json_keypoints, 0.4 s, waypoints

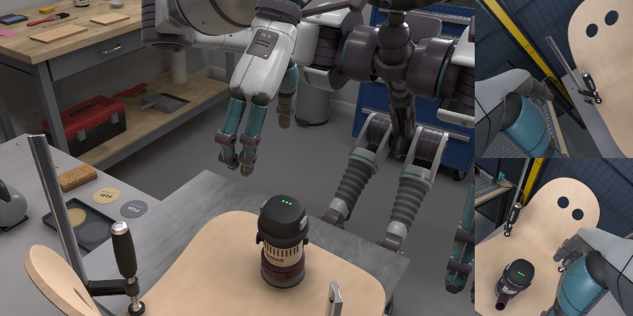R 740 0 455, -10 -3 -99, 99 3 -10, 105, tips 21 -5 153, 30 121 155, 6 121 154. L 789 308 461, 0 0 -100, -100 0 0, 119, tips 21 14 152, 30 -130 154, 6 -130 154. Camera 1218 295 794, -67 -49 -55, -58 81 -1
{"right": {"points": [752.0, 4.3, 574.4, 678.2, -1.7, 461.1, 802.7, 2.6, 448.9], "thumb": [21.1, -4.7, 153.2], "index": [29.8, 121.0, 154.6], "middle": [5.6, 120.6, 154.3]}, "left": {"points": [789.0, 307.7, 580.8, 719.5, 307.7, 460.8, 858.5, 307.7, 460.8], "thumb": [21.4, 13.5, 151.9], "index": [29.9, -129.6, 153.6], "middle": [5.8, -130.1, 154.5]}}

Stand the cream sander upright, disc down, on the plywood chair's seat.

{"right": {"points": [744.0, -9.3, 584.4, 670.2, -14.4, 471.0, 794.8, -11.5, 458.9], "thumb": [21.2, -4.7, 153.2], "index": [30.2, 121.2, 154.6], "middle": [5.7, 120.9, 154.8]}, "left": {"points": [789.0, 308.0, 581.2, 719.5, 308.0, 461.2, 858.5, 308.0, 461.2]}}
